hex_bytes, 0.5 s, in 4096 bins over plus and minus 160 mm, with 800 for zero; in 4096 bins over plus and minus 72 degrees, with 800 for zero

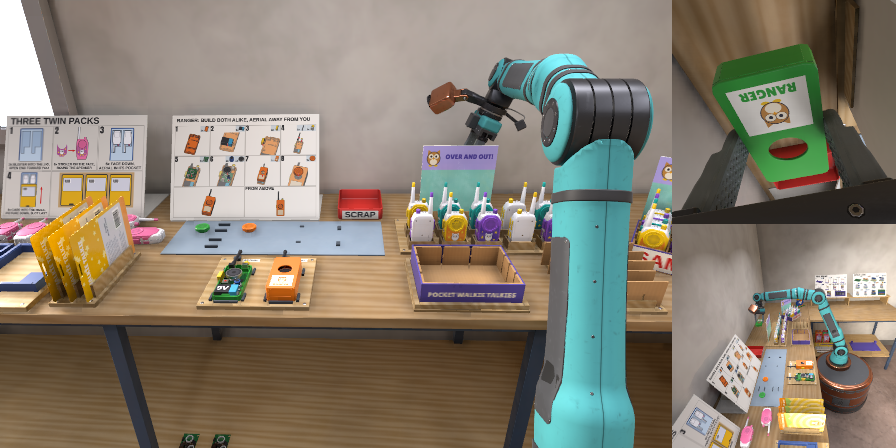R 354 369 1172, -37 93 1, -3 0 -100, 57. Base. Camera 523, -1 43 90, 100 2 0

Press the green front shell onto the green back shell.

2578129A67FE8038088F6800800800
